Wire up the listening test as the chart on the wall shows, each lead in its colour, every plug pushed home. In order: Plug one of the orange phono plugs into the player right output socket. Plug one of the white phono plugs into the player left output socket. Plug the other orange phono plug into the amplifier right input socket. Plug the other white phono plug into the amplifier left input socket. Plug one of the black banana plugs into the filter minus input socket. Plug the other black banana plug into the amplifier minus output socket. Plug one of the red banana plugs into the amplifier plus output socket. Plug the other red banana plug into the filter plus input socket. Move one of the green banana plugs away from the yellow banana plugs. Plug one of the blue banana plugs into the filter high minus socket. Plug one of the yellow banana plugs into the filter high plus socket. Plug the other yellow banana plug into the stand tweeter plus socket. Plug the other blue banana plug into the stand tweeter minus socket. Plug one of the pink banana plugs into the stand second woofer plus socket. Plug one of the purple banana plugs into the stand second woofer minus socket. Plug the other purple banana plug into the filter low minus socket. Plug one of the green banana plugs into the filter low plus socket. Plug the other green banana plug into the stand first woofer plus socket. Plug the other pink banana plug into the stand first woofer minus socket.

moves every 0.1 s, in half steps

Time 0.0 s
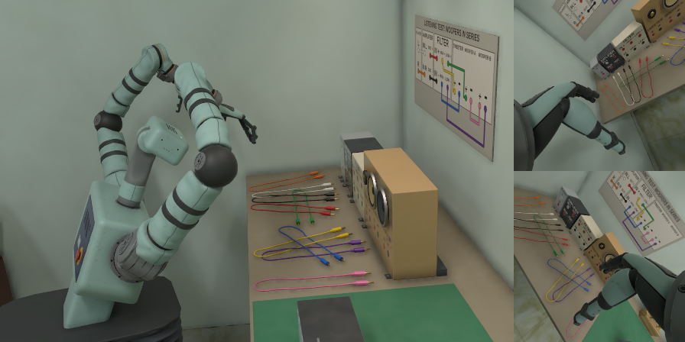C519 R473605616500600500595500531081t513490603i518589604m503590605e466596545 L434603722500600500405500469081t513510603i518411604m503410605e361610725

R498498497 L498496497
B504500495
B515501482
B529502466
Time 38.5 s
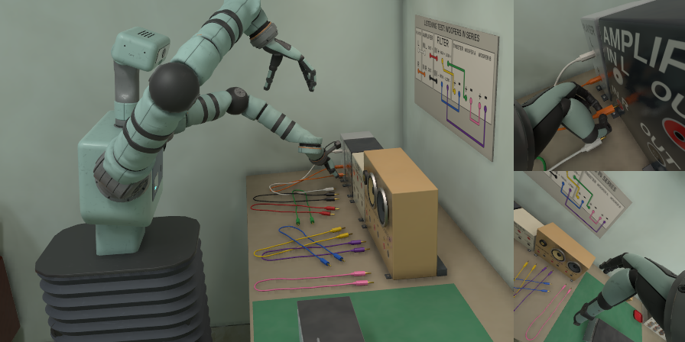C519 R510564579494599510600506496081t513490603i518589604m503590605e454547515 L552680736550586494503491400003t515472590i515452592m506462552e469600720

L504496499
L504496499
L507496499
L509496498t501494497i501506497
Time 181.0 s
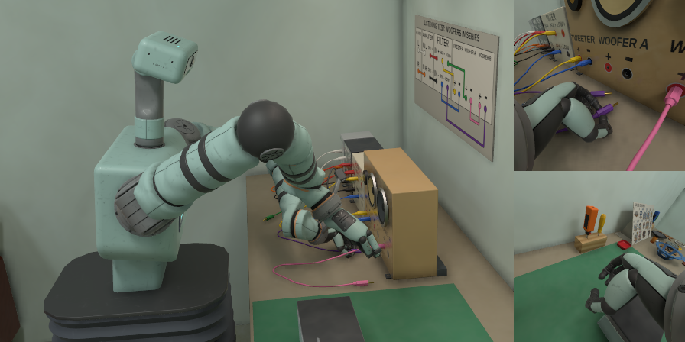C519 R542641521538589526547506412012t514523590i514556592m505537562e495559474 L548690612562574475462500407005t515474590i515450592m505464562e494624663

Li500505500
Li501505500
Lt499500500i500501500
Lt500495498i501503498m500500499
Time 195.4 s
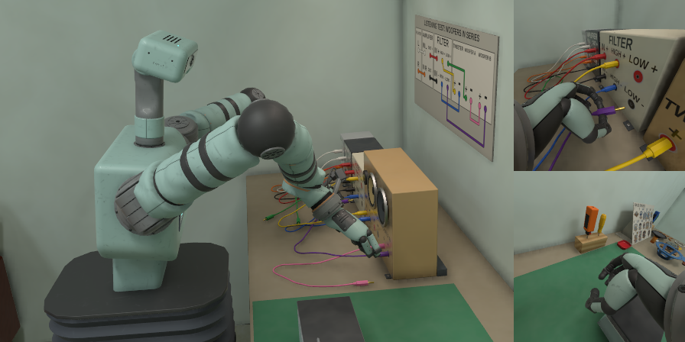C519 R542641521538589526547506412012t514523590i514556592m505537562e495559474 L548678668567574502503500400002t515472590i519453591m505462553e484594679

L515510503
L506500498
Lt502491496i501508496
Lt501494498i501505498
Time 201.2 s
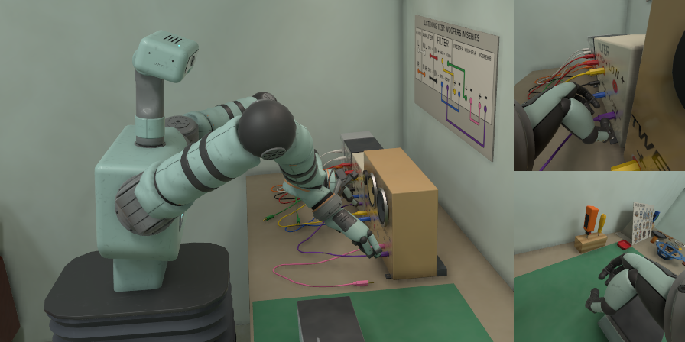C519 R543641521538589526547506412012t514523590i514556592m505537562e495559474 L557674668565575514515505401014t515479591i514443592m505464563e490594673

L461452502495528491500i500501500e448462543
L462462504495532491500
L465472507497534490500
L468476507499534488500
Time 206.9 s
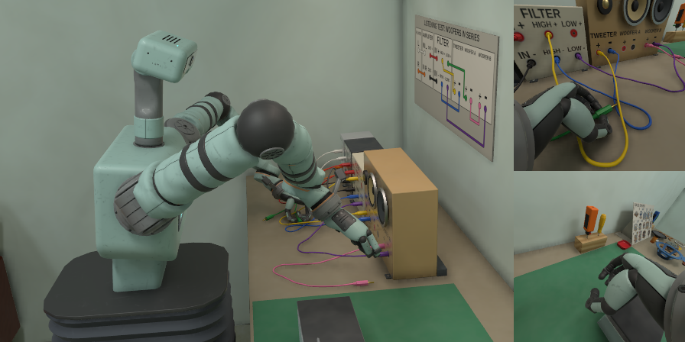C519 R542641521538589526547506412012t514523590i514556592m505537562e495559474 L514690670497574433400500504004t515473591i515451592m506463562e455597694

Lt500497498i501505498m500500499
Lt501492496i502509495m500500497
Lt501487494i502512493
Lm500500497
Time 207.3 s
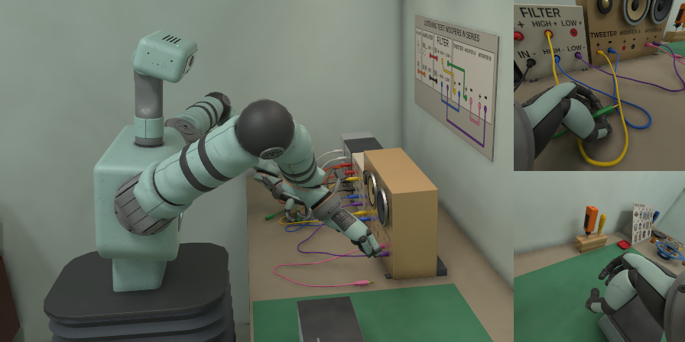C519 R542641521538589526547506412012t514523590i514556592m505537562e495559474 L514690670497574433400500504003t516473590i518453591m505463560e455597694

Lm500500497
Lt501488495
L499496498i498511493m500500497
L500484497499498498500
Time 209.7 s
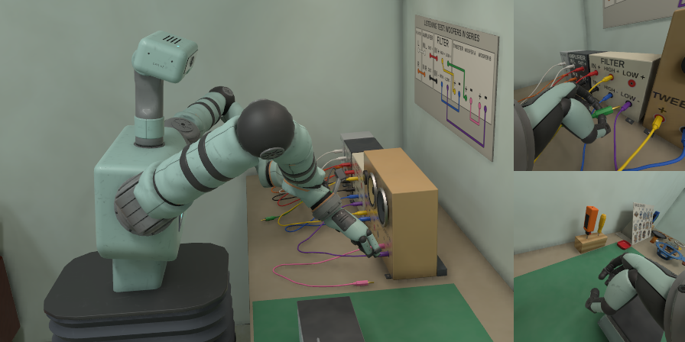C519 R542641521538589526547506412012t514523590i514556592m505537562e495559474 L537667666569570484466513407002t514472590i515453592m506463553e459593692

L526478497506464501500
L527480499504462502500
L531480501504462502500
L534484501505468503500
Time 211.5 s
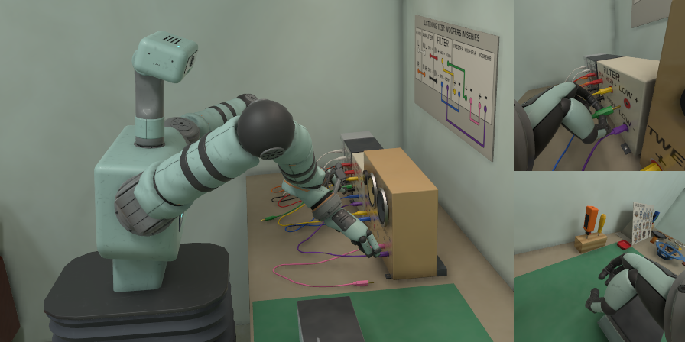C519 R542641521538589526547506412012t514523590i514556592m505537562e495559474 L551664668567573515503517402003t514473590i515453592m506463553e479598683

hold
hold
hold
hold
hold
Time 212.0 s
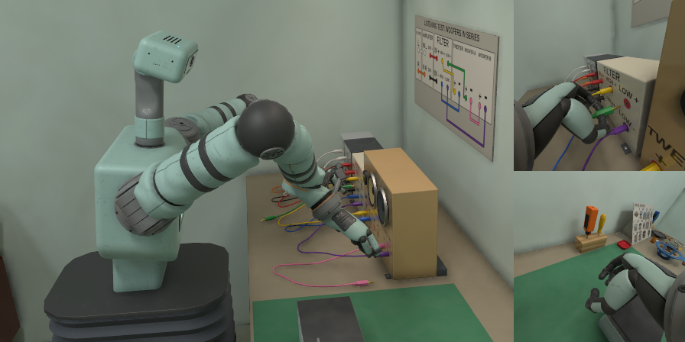C519 R542641521538589526547506412012t514523590i514556592m505537562e495559474 L551664668567573515503517402003t514473590i515453592m506463553e479598683

L507498502
L514500505
L512500503
L508498501
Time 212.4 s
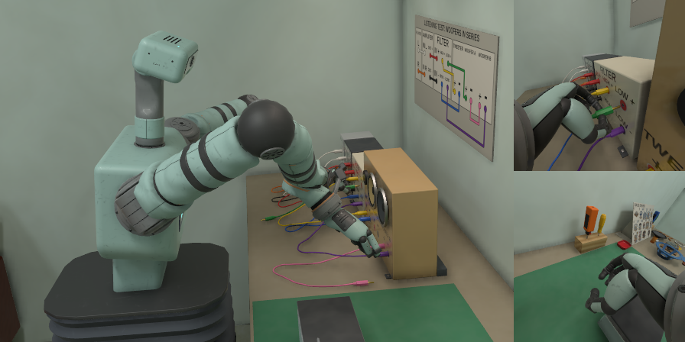C519 R542641521538589526547506412012t514523590i514556592m505537562e495559474 L554665669567573515503517401003t514473590i515453592m506463553e480599682

L506496498
L506494498
L504494499
L504496499500500503500
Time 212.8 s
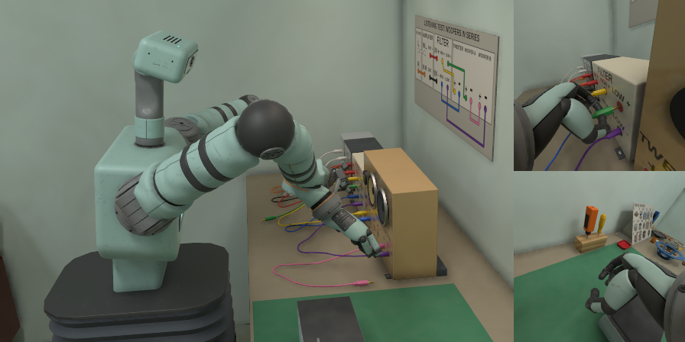C519 R542641521538589526547506412012t514523590i514556592m505537562e495559474 L555665669566573515503517402003t514473590i515453592m506463553e481599681

L505494496500496510500
L503490495500492516500
L502492496499494511500t501492497i501507496
L503494498t502491496i502508495
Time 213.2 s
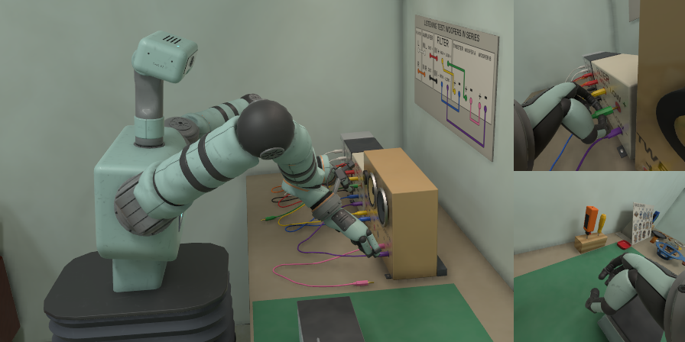C519 R542641521538589526547506412012t514523590i514556592m505537562e495559474 L556664669560578517505517402003t514472590i515453592m506463553e483598680

L507496499t502490496i502509495
L509496498t502489495i502510494
Lt503488495i502511493
Li501512492
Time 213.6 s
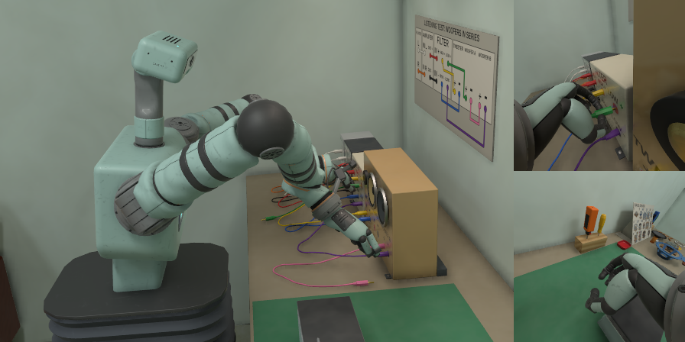C519 R542641521538589526547506412012t514523590i514556592m505537562e495559474 L557664669560579516505517402002t513472590i515453592m506463553e483598679

hold
Li503512493
hold
Lt503485493i503514491
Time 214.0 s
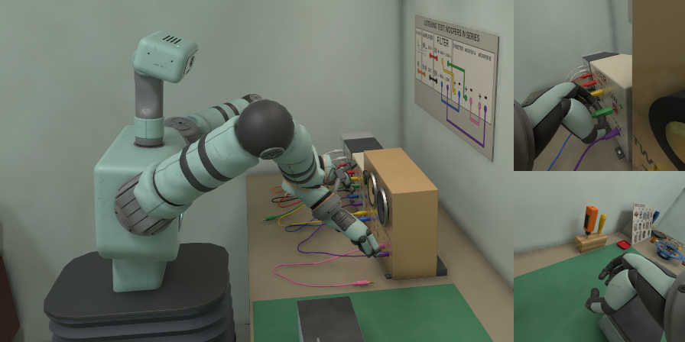C519 R542641521538589526547506412012t514523590i514556592m505537562e495559474 L557664669560579516505517402002t514472590i515453591m506463553e483598679

L503498498t504480489i504518487
L508498497t504480488e511498491
L510496497t504480488i504519486
L513496497
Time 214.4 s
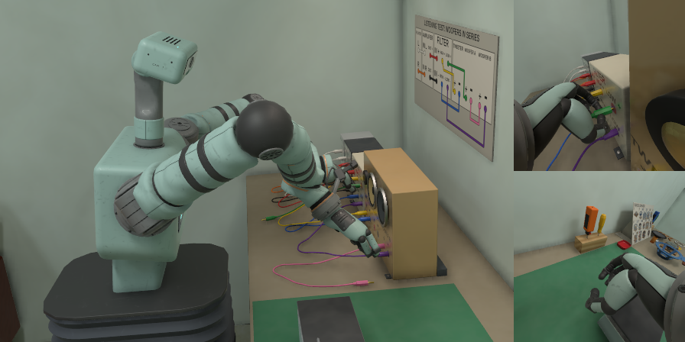C519 R542641521538589526547506412012t514523590i514556592m505537562e495559474 L558664669560579517505517402001t513471589i516453592m506463553e484598679

L515496496
L516498495
L519498495
L519498495
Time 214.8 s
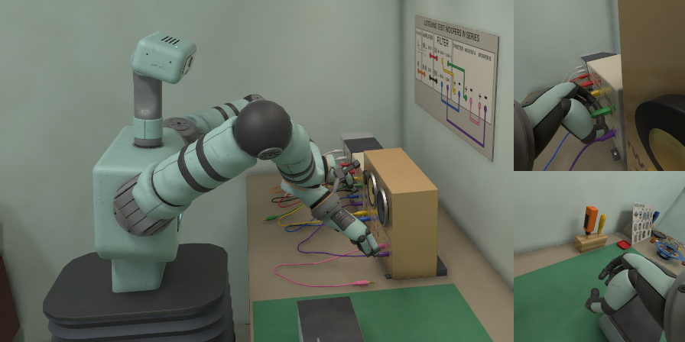C519 R542641521538589526547506412012t514523590i514556592m505537562e495559474 L559664669559579517506517402000t512470589i516452592m506463553e485598678

hold
hold
hold
L506496498t504485492i503516490
L499496498t501495498i501506497
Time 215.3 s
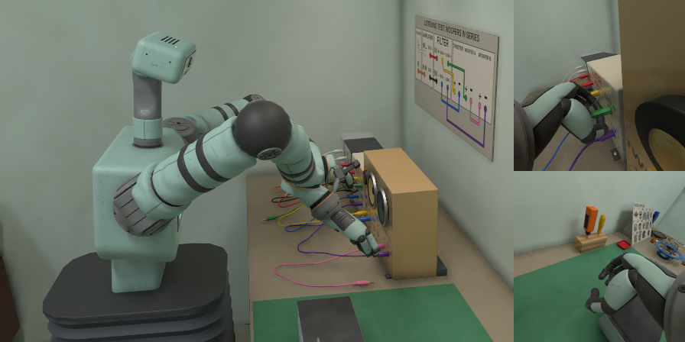C519 R542641521538589526547506412012t514523590i514556592m505537562e495559474 L559664669560578517506516402000t512470589i516452592m506463553e485598678

L498496497t500501500i500499500
L498494497t500501500
L495486497503502498500t500502500i500499500
L491474495505504493500t500502500i500499500
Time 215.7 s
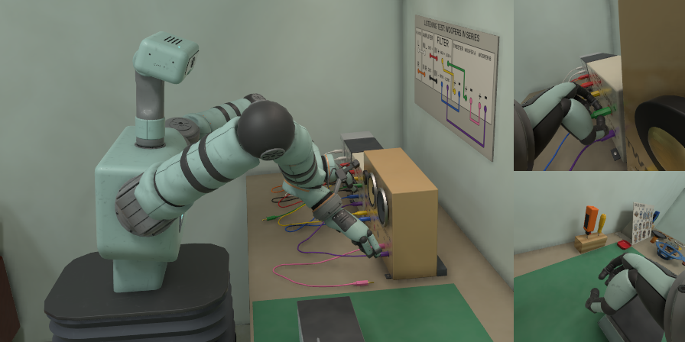C519 R543641521538589526547506412012t514523590i514556592m505537562e495559474 L559664669560578517505517402004t511472590i515450592m506463553e485598678

L483468495509510488500t500506500i499494499m500500501
L479470496512514483500t501505501i499493500m500501505
L476474498514518479500t502503501i499495500m500500505
L477478500514522476500t503501501m500500505
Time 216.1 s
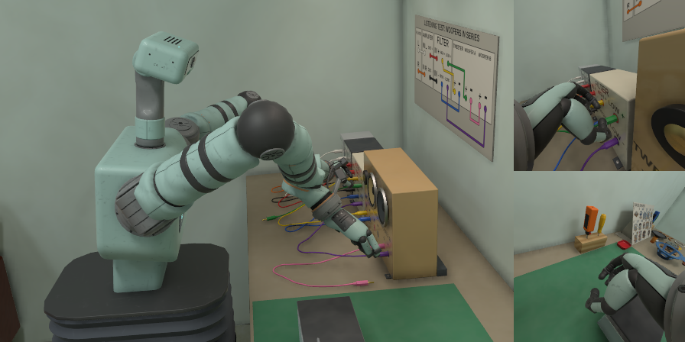C519 R542641521538589526547506412012t514523590i514556592m505537562e495559474 L555657668571569516498525403011t512477590i514444592m506463556e480596682

L478482502514526476500m500500505
L477486503514528479500
L475488504512528480500m500500503
L477490506510530480500
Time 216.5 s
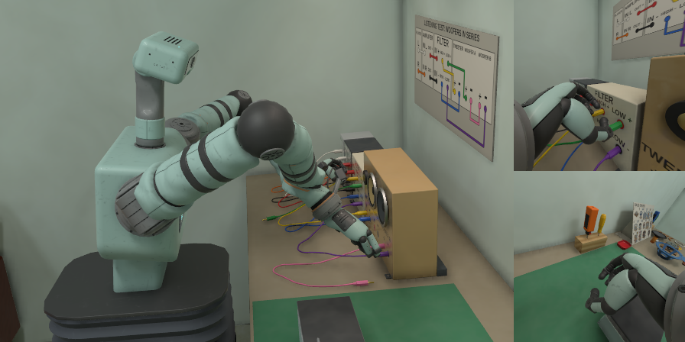C519 R542641521538589526547506412012t514523590i514556592m505537562e495559474 L551654668584555506483537409011t514477591i514444592m506463561e472596687

L475490507508532481500
L473492508508532484500
L473494508507532487500
L473496508507534487500
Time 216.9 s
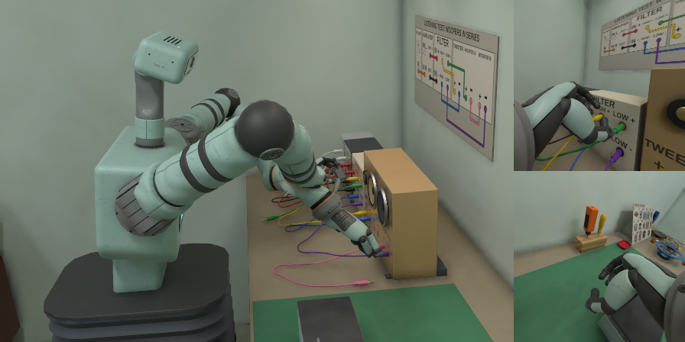C519 R542641521538589526547506412012t514523590i514556592m505537562e495559474 L546652670589544488467545417012t514477591i514444592m506463562e462594691

L472498509506536488500
L472500509504538492500
L472500509502538493500
L473500511503536495500
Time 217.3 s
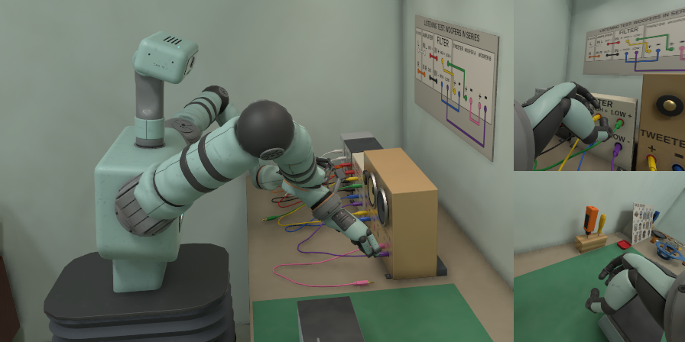C519 R542641521538589526547506412012t514523590i514556592m505537562e495559474 L540653671585539465449550431012t514477591i514444592m506463562e454592694

L473502511503538498500
L472504509502538499500e488494501
L472504509503536500500
L473504508504538502500
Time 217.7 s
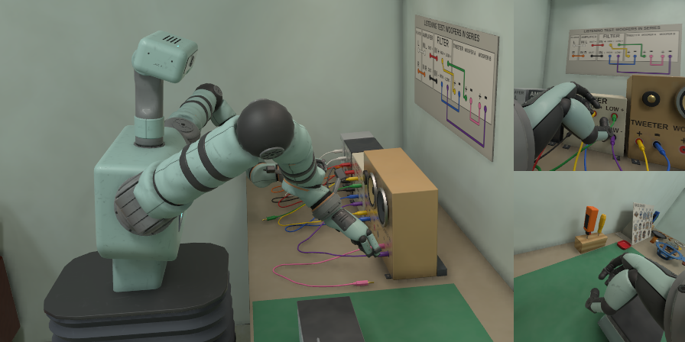C519 R542641521538589526547506412012t514523590i514556592m505537562e495559474 L534654673573539443432552449012t514477591i514444592m506463562e449590695

L473506508504538505500
L475506507503536508500
L475508507503536508500
L476508508505536506500
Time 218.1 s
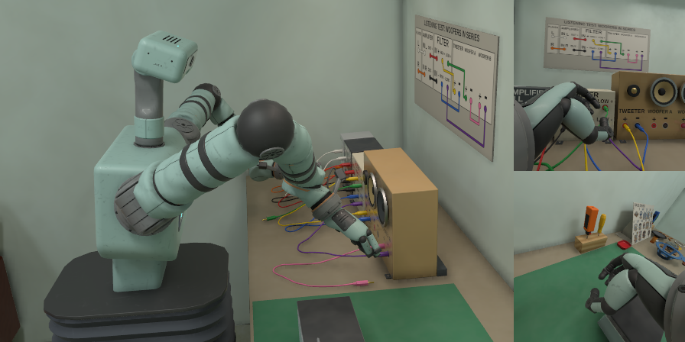C519 R542641521538589526547506412012t514523590i514556592m505537562e495559474 L528657674552544427418550471012t514477591i514444592m506463562e449590695

L478508507506536508500
L478508504506536508500
L478508504507536509500
L478510504509536508500
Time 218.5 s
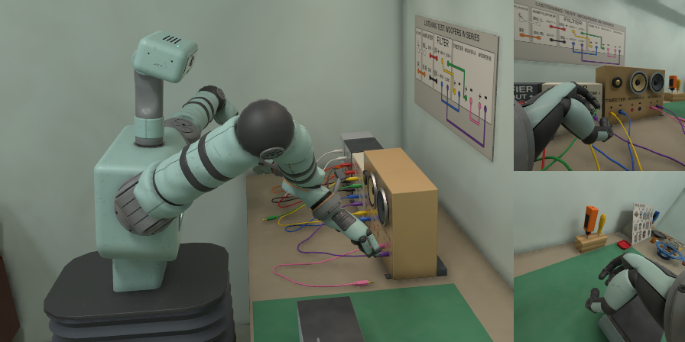C519 R542641521538589526547506412012t514523590i514556592m505537562e495559474 L522660676527550418411545498012t514477591i514444592m506463562e452592694

L480510503509534508500
L481510502509534508500
L481510502512534509500
L481510502512534509500
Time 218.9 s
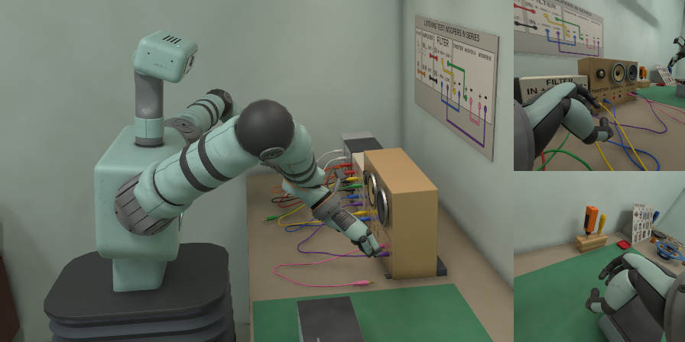C519 R542641521538589526547506412012t514523590i514556592m505537562e495559474 L517664677502557418411538525012t514477591i514444592m506463562e457595693

L481510502512534509500
L483510501511534507500
L484510500512534506500
L484512500513534507500
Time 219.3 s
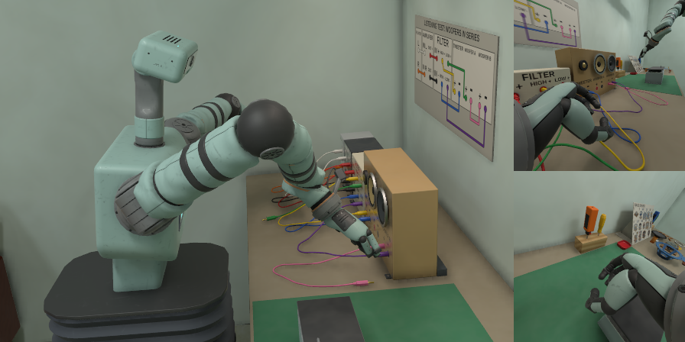C519 R542641521538589526547506412012t514523590i514556592m505537562e495559474 L513667678477563426419530550012t514477591i514444592m506463562e463599691

L484512500515534506500e525520490
L484512500514534505500
L484512500514534505500
L484514500514534505500
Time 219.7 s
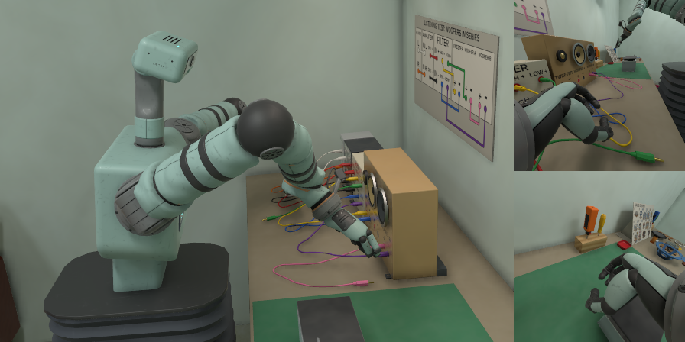C519 R542641521538589526547506412012t514523590i514556592m505537562e495559474 L509671679457569442434520573012t514477591i514444592m506463562e469602689

L483514498515534503500
L485516497515534503500
L485518497515534503500
L486518498515534503500
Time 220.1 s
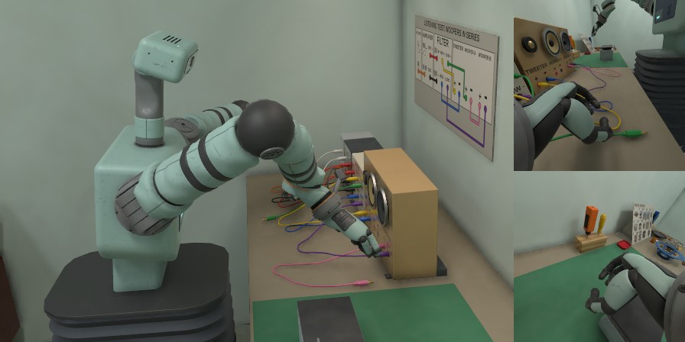C519 R542641521538589526547506412012t514523590i514556592m505537562e495559474 L505676680442573463455510589012t514477591i514444592m506463562e474604686

L488518497514530502500
L489520496511526501500
L492518496508518501500
L495516497506510501500
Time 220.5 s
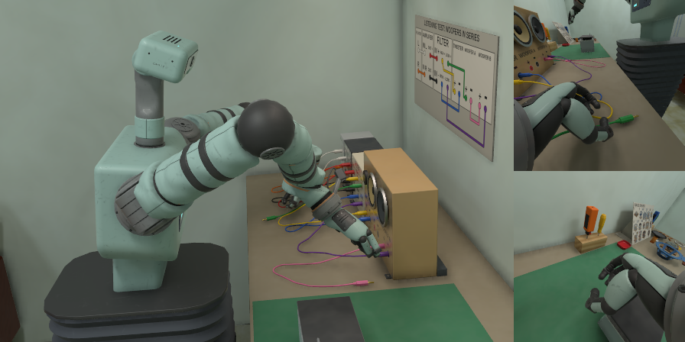C519 R542641521538589526547506412012t514523590i514556592m505537562e495559474 L503680680436574480472502596012t514477591i514444592m506463562e479605683

L498508497503504500500
L498500497
hold
hold
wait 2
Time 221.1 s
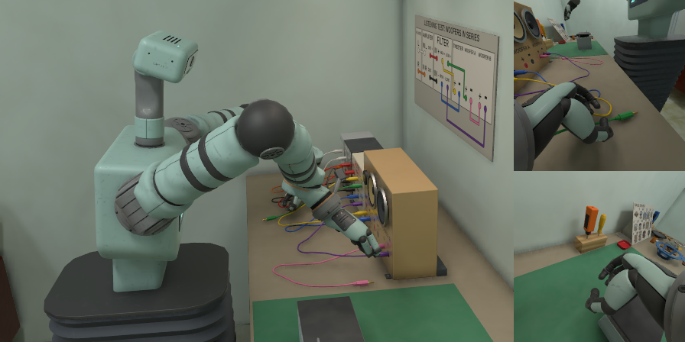C519 R542641521538589526547506412012t514523590i514556592m505537562e495559474 L503682681435574483475500597012t514477591i514444592m506463562e479606683

hold
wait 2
L484500492500502500500
L471506489502504499500
L463512486502506499500
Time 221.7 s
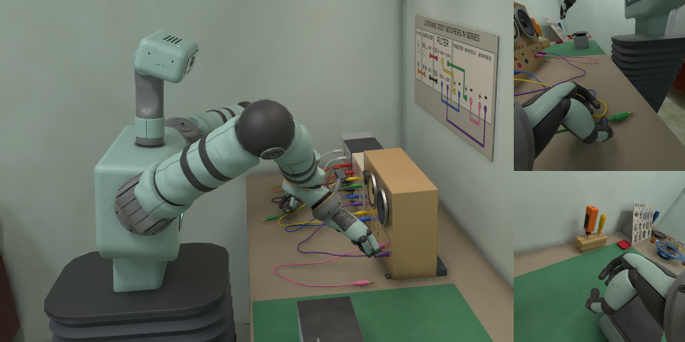C519 R542641521538589526547506412012t514523590i514556592m505537562e495559474 L499684679435575485477500597012t514477591i514444592m506463562e478604684

L458516485500508497500
L465520487500506497500
L474520490
L487516493
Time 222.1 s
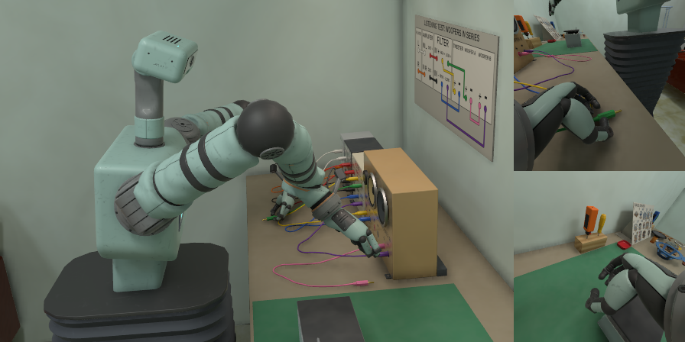C519 R542641521538589526547506412012t514523590i514556592m505537562e495559474 L492689677436575487480500598012t514477591i514444592m506463562e475603685

L495512497
hold
hold
hold
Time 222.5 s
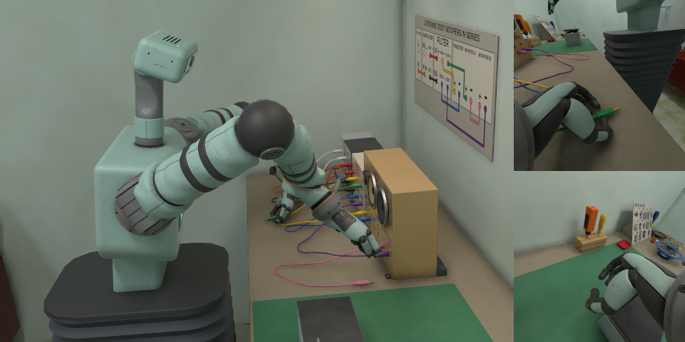C519 R542641521538589526547506412012t514523590i514556592m505537562e495559474 L492690677436575487480500598012t515477590i514444591m506463562e475605685

L497500500500502500500t500497500i500502500
Lt500495500i501505500
hold
Li500505500
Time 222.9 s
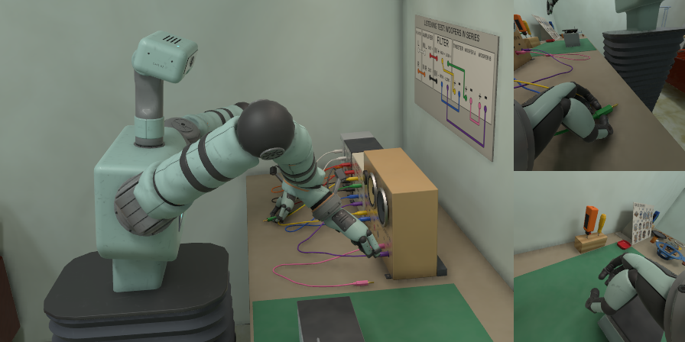C519 R542641521538589526547506412012t514523590i514556592m505537562e495559474 L492690677436575487481500598006t516474590i515448591m506463562e475605685

Li500504500
Lt499503500i500504500
Li500502501
Lt500497498i501504498
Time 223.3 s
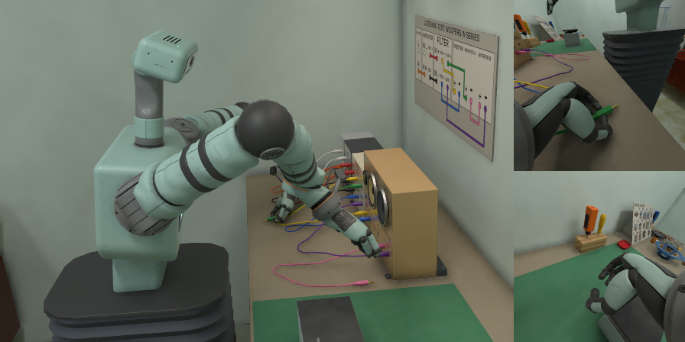C519 R542641521538589526547506412012t514523590i514556592m505537562e495559474 L492690677436575487481500598006t515476590i515451591m506463562e475605685

Lt500491496i501507496m500500497
Lt501487495i502510494
hold
Lt501488495i502510495m500500497
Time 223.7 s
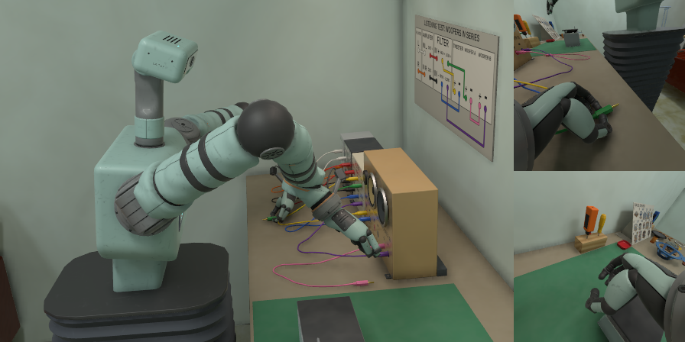C519 R542641521538589526547506412012t514523590i514556592m505537562e495559474 L492690677436575487481500598003t516473589i516453590m506463559e475605685

hold
Lm500500497
L498494497i502511494
L499482498500498500500
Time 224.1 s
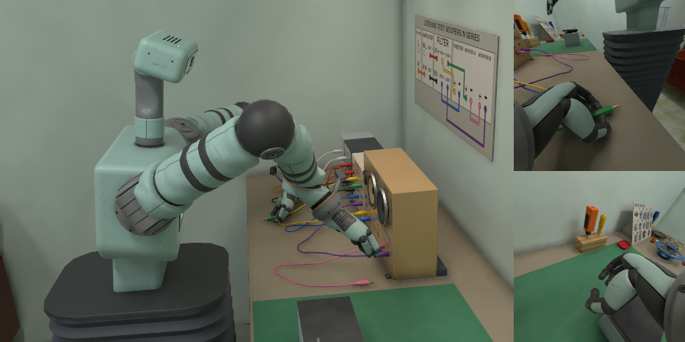C519 R542641521538589526547506412012t514523590i514556592m505537562e495559474 L492690677436575487481500598002t515472589i516452591m506463556e475605685

L500466497500494503500t501490496i502510495m500500498
L507452492493486508500t500494498i500506497m500500498
L514444492490478510500t500495498i499505497m500500498
L515444490488472514500t501494498i498506497m500499498
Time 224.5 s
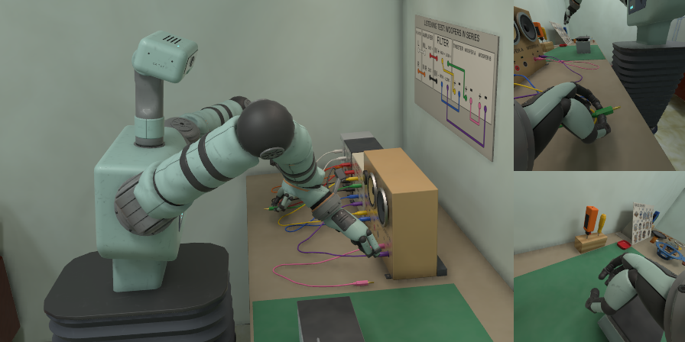C519 R542641521538589526547506412012t514523590i514556592m505537562e495559474 L495680676434571475468503595002t514472590i516452592m506463554e473600687

L516446488485468514500t501492497i500508496
L519452485486466511500t502491496i502509495
L519456485486466511500t502490495i502510494
L519460485487466510500t502489495i502511493
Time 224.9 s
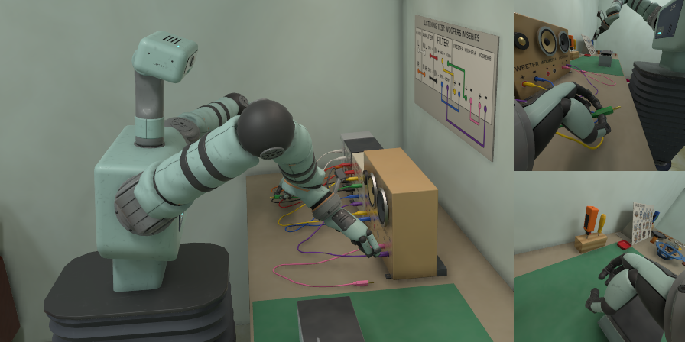C519 R542641521538589526547506412012t514523590i514556592m505537562e495559474 L499670672437561452445509583002t514472590i516452592m506462553e469598689

L516464485487466510500
L516466482486464508500e482486506
L518468484488464504500
L516472482490464503500
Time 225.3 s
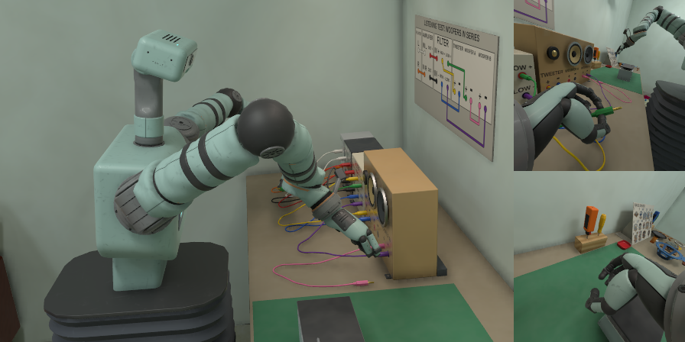C519 R542641521538589526547506412012t514523590i514556592m505537562e495558474 L504663668450552431424512564002t513472590i518453591m506462553e464594691

L515476480488464504500
L516474482488464501500e461490512
L516476482490462500500
L517480479491462502500
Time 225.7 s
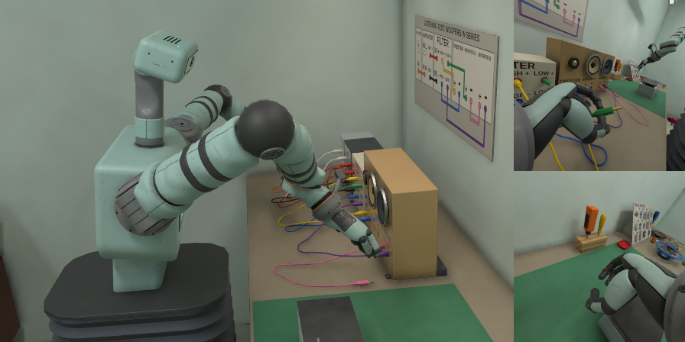C519 R542641521538589526547506412012t514523590i514556592m505537562e495559474 L509658664468546417411515543002t513472590i518453591m506462553e456591693

L516480478492464499500
L516482478493464498500
L516484478494462499500
L517486476494462499500
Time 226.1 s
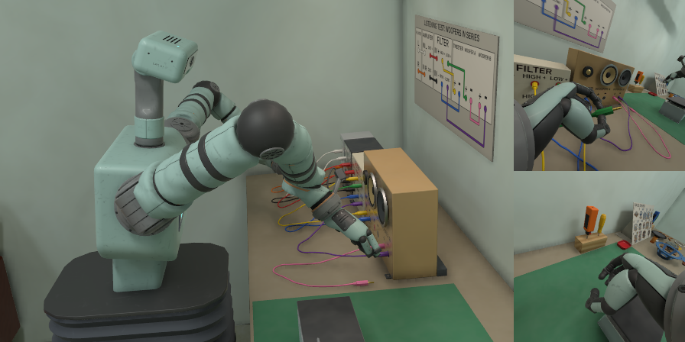C519 R542641521538589526547506412012t514523590i514556592m505537562e495559474 L514655660493541409403516515002t513472590i518453591m506462553e448588695

L516488475496462498500
L516490475498462497500t503488494
L516490475499462498500
L516492475499462498500
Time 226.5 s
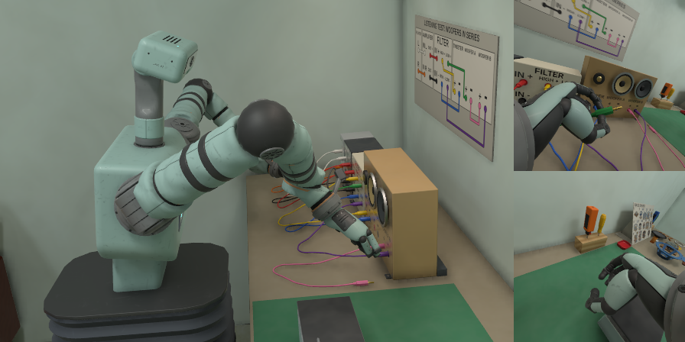C519 R542641521538589526547506412012t514523590i514556592m505537562e495559474 L519653654523539411403518482002t513471590i518453591m506462553e442586695

L516494475499462498500
L516498472500462500500t503489495i499510495
L516500472500462500500t503488494i499511494
L516500472503462500500
